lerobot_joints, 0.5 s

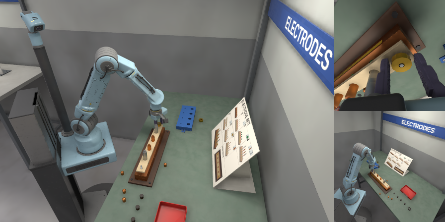R joints 35 23 27 125 -29 41 -123, 446 -90 951, 0 0 -100, 89 45 0, 37. Torso joints 514. Base. Camera 129 -1042 1734, 31 77 -56, 92 -38 -1
{"j1.pos": 34.9, "j2.pos": 23.2, "j3.pos": 26.8, "j4.pos": 124.7, "j5.pos": -28.6, "j6.pos": 41.3, "j7.pos": -122.8, "grip.pos": 52, "t1.pos": 513.7, "forward.pos": 0.0, "left.pos": 0.0, "turn_left.pos": 0.0}

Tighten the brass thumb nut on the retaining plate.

{"j1.pos": 37.8, "j2.pos": 24.4, "j3.pos": 30.3, "j4.pos": 124.0, "j5.pos": -31.8, "j6.pos": 42.4, "j7.pos": -136.3, "grip.pos": 52, "t1.pos": 513.8, "forward.pos": -0.1, "left.pos": 0.0, "turn_left.pos": 0.0}
